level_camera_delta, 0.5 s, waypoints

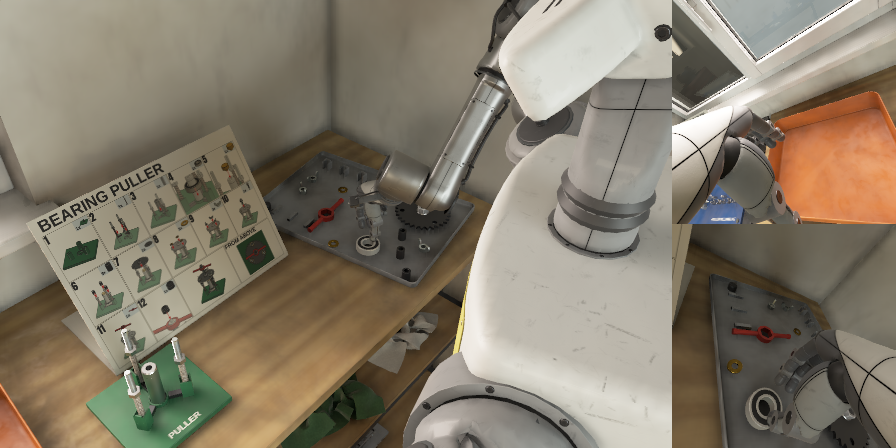R 73 796 963, 0 100 0, -27 0 96, 31, tips 15 27 134, 25 74 136, 6 74 136, -11 43 71. L -446 512 245, 0 100 -1, 95 0 -32, 104, tips 9 10 133, 25 -112 135, 6 -113 135, -11 -113 131. Base. Camera 854, 0 63 78, 100 0 0

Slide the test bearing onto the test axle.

R500540499499500500535t497483500i500518500m500518500r500500499 L500500500 B500500500
